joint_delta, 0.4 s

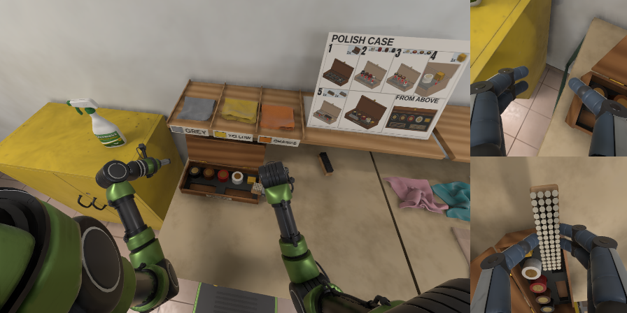R joints -26 2 118 -21 -86 -152, 480 -71 920, 0 -1 -100, -99 13 0, 24, tips 0 -20 145, 12 21 147, -12 21 147. L joints 38 -3 123 51 -92 71, 510 411 970, 63 23 -74, 34 -94 0, 56, tips 0 37 145, 12 -36 147, -12 -36 147. Torso joints 634. Base. Camera 106 12 1631, 59 9 -80, 14 -99 0

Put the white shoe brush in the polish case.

R416551433485506536485t500511496i500489497m500490497 L500500500501500500499t500499500i500500500m500500500 B500500500
